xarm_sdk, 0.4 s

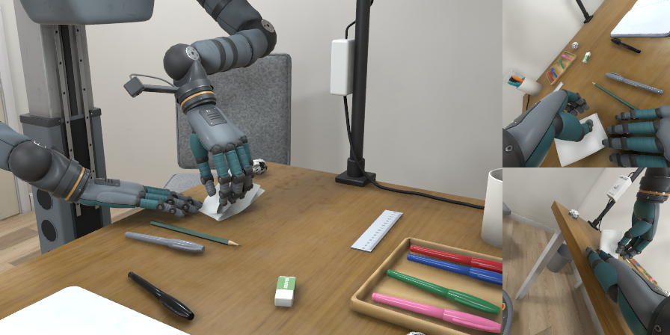R 239 -115 696, 20 22 -95, 62 72 30, 31, tips 55 104 74, 27 144 97, 4 155 100, -18 145 97, -40 123 85. L 351 -55 785, -2 2 -100, -95 30 3, 24, tips 17 -45 122, 22 -83 125, 5 -84 126, -12 -85 122, -28 -87 110. Camera 868 -703 1085, -54 79 -30, 83 56 -2
right.set_servo_cartesian([239.2, -114.7, 696.3, 162.4, 0.4, 139.2])
right.set_gripper_position(270)
right.move_thumb(55.3, 103.8, 74.1)
right.move_index(26.7, 143.7, 96.7)
right.move_middle(3.8, 155.0, 99.9)
right.move_ring(-17.7, 144.9, 96.9)
right.move_little(-39.6, 122.5, 84.7)
left.set_servo_cartesian([350.9, -54.6, 784.6, 178.3, 0.8, -107.5])
left.set_gripper_position(216)
left.move_thumb(17.2, -44.6, 121.8)
left.move_index(21.7, -83.4, 125.1)
left.move_middle(4.7, -84.5, 125.9)
left.move_ring(-12.3, -85.3, 121.8)
left.move_little(-27.9, -86.8, 109.5)

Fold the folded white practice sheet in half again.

right.set_servo_cartesian([235.9, -119.3, 687.0, 164.8, -0.1, 139.1])
right.set_gripper_position(139)
right.move_thumb(56.0, 104.3, 74.2)
right.move_index(26.8, 143.3, 97.2)
right.move_middle(2.9, 135.9, 117.0)
right.move_ring(-17.8, 144.9, 96.9)
left.set_servo_cartesian([352.6, -51.8, 808.3, 175.8, -0.8, -109.1])
left.set_gripper_position(214)
left.move_thumb(17.4, -44.9, 121.9)
left.move_index(21.6, -82.9, 125.3)
left.move_middle(4.6, -84.3, 125.8)
left.move_ring(-12.2, -84.5, 121.7)
